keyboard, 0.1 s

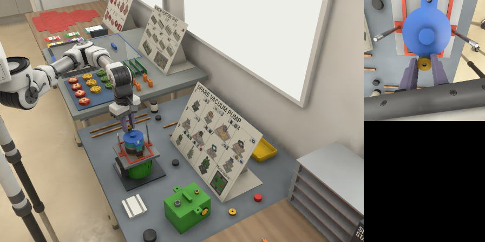R -230 754 974, 0 100 0, -70 0 -71, 24. Base. Camera 953, -2 60 80, 100 3 0

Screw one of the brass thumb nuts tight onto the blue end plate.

> z15
